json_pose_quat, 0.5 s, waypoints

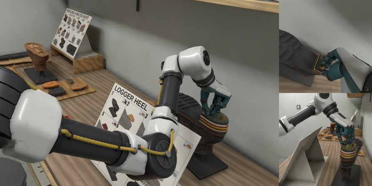R 496 -594 236, 0 0 -100, 52 -85 0, 6, tips 11 35 123, 24 59 125, 6 53 123, -10 43 56, -22 42 51. Base. Camera -269 -428 658, 89 9 -44, 12 -99 4
{"arm": {"position": [0.496, -0.594, 0.236], "rotation": [0.001, 0.963, 0.270, 0.001], "gripper": 0.006, "thumb": [0.011, 0.035, 0.123], "index": [0.024, 0.059, 0.125], "middle": [0.006, 0.053, 0.123], "ring": [-0.010, 0.043, 0.056], "little": [-0.022, 0.042, 0.051]}, "base": [0.000, 0.000, 0.000]}

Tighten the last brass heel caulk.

{"arm": {"position": [0.496, -0.591, 0.237], "rotation": [0.001, 0.999, -0.043, 0.000], "gripper": 0.000, "thumb": [0.024, 0.052, 0.117], "index": [0.022, 0.048, 0.121], "middle": [0.006, 0.050, 0.122]}}
